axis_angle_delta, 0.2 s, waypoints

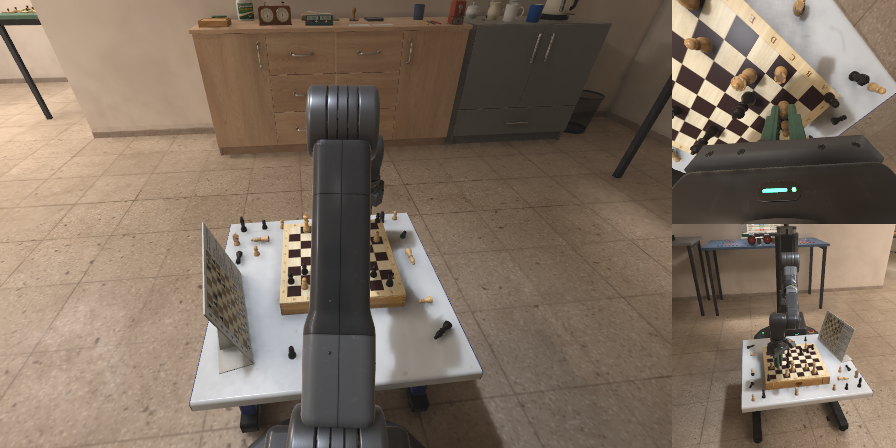R 681 -76 493, 0 0 -100, 77 -63 0, 11. Base. Camera -82 0 1075, 79 1 -61, 1 -100 0

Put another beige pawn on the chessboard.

position: 0.0 0.0 -1.2; gripper: 0.7
base: 0.0 0.0 0.0
